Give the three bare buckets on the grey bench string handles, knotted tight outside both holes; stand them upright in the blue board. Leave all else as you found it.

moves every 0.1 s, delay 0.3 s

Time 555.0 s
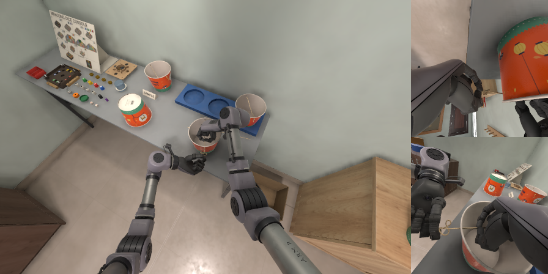C562 R501674336478594474411492546000t514542608i521549609m505545562r488543556l472540551e534632260 L503674314594481529472409530000t513457608i521452609m505455563r488457556l472460551e445654227 E500562

R515483512503507506500 L497499512509521502500
R516484515503507506500 L497499512510522501500
R515486517503507506500 L497499510509522501500
R513487519502506505500 L497499510509521501500
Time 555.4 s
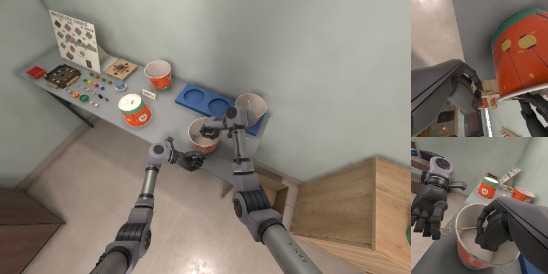C562 R505668340470593480417484553000t514542608i521549609m505545562r488543556l472540551e539634259 L502674317598481504480405526000t513457608i521452609m505455563r488457556l472460551e443649241 E500562

R510490519502505504500 L498499509507517500500
R509491517502504503500 L499499506505513500500
R507493513501503502500 L500500502503508500500
R505495509 L500500500
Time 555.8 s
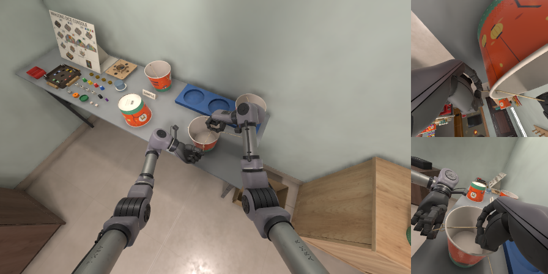C562 R510663347463592486422477559000t514542608i521549609m505545562r488543556l472540551e544633261 L501674320595482476487403519000t513457608i521452609m505455563r488457556l472460551e443640255 E500562

R503496507
R502498504
hold
R501500500
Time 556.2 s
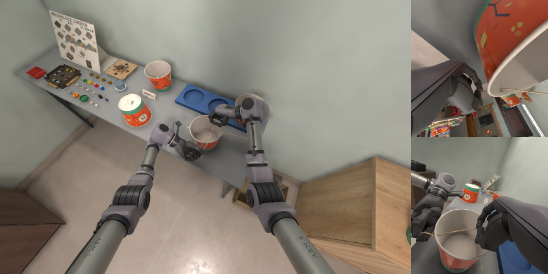C562 R513660352460591488425475561000t514542608i521549609m505545562r488543556l472540551e547630265 L501673320592483466488402516000t513457608i521452609m505455563r488457556l472460551e444634263 E500562

hold
hold
R500501501 L500501500
R500501502 L499502500
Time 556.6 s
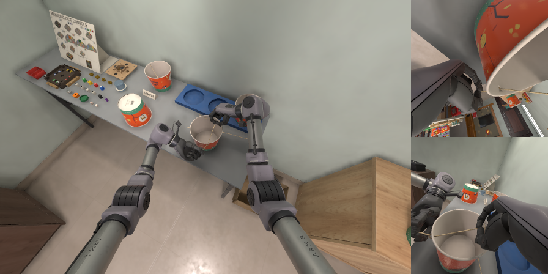C562 R513660353460591488425475561000t514542608i521549609m505545562r488543556l472540551e548629266 L501674320592483466488402516000t513457608i521452609m505455563r488457556l472460551e444634263 E500562

R501501504 L499503500
R501501505 L498504500
R501501504 L499504499
R501501503 L499503499
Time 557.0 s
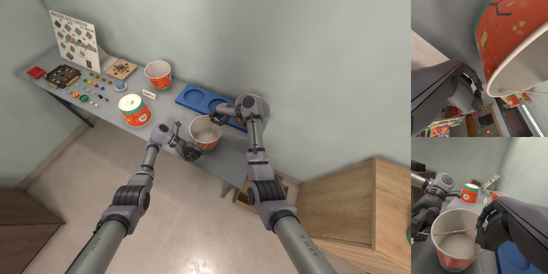C562 R513660353460591488425475561000t514542608i521549609m505545562r488543556l472540551e548629266 L500674320593483466488402516000t513457608i521452609m505455563r488457556l472460551e443634263 E500562

hold
hold
hold
hold
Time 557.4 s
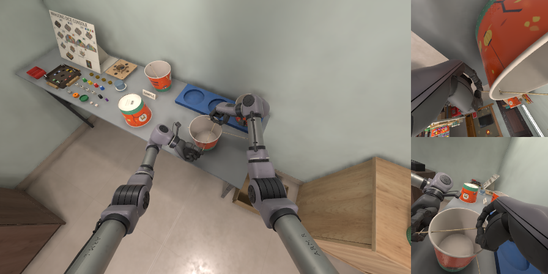C562 R514661355460591488425475561000t514542608i521549610m505545562r488543556l472540551e548628268 L500675320593483466488402516000t513457608i521452609m505455563r488457556l472460551e443633264 E500562

L500501499
R500499500 L499501499
R499499499 L499501498
R499500498 L498501496
R499500497 L498502495
R499500497 L497502495
R499500498 L497501495
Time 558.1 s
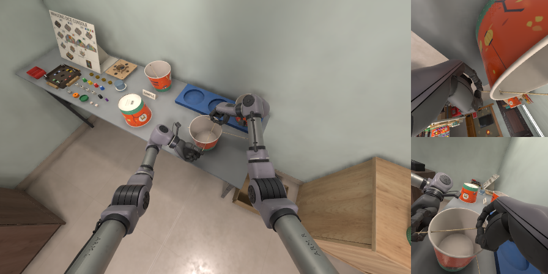C562 R513661355460591488425475561000t514542608i521549610m505545562r488543556l472540551e548628267 L500676320593483466488402516000t513457608i521452609m505455563r488457556l472460551e443633264 E500562

R499500498 L498501496
L498501497
L499501498
R500499500
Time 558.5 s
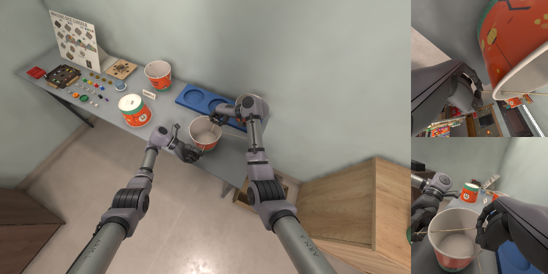C562 R513661353460591488425475561000t514542609i521549610m505545562r488543556l472540551e547629266 L499676318592483466488402516000t513457608i521452609m505455563r488457556l472460551e442636261 E500562

hold
hold
L499501499
L498502498
L498502497
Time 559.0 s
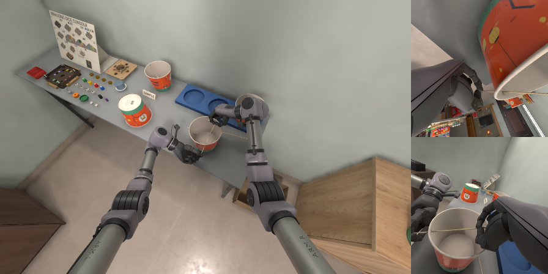C562 R513661353460591488425475561000t514542609i521549610m505545562r488543556l472540551e547630266 L499676317592483466488402516000t513457608i521452609m505455563r488457556l472460551e442636260 E500562

L499502497
hold
L499501499
hold
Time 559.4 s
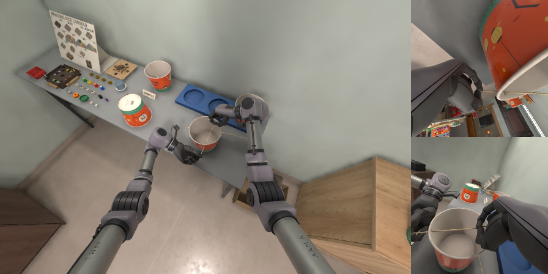C562 R512661353460591488425475561000t514542608i521549610m505545562r488543556l472540551e547630266 L498676317592483466488402516000t513457608i521452609m505455563r488457556l472460551e442637260 E500562

hold
L499501498
L499502498
L498502497
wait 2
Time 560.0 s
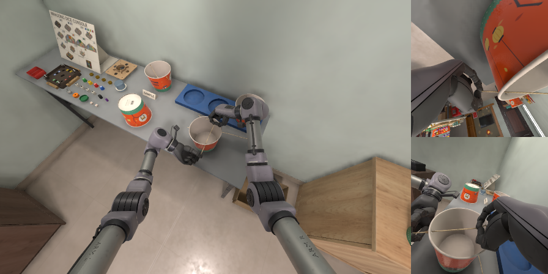C562 R512661353460591488425475561000t513542608i521548610m505545562r488543556l472540551e547630265 L498677316592483466488402516000t513457608i521452609m505455563r488457556l472460551e442637259 E500562

R501498502
hold
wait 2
L500501500
L500500501
